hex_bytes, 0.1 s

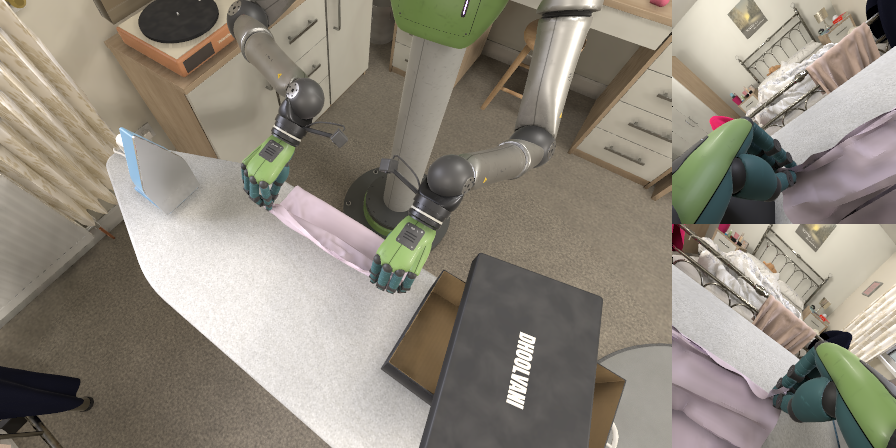R -157 624 375, -21 94 -26, -56 -33 -76, 0, tips 14 41 125, 20 51 126, 4 46 125, -13 47 122, -28 49 109. L 65 624 209, -22 93 -29, 55 36 75, 0, tips 15 -40 125, 22 -51 126, 4 -47 126, -12 -47 122, -27 -49 109. Camera 1588, -2 89 46, 100 2 0

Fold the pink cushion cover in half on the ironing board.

80086B8588478007FCFFF80080080080080080080080080080080080080080080080079085A7BA8087FEFFF800800800800800800800800800800800800800800800
